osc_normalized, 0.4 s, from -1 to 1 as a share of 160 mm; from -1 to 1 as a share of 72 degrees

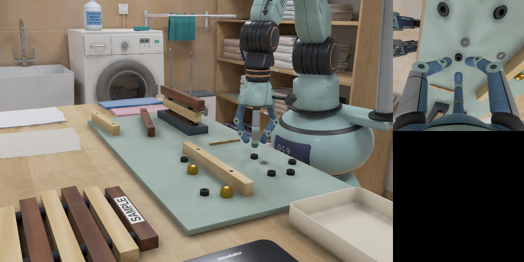R 347 116 66, 0 0 -100, 96 -26 0, 31, tips 0 -24 146, 20 12 147, -20 12 147. Base. Camera 1039 795 363, -58 -77 -28, -80 60 1

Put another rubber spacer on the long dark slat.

[-0.006, 0.000, -0.193, 0.001, -0.008, 0.006, 0.56, 0.000, 0.000, 0.000, 0.000, 0.000, 0.000, 0.000, 0.000, 0.000, 0.000, 0.000, 0.000]
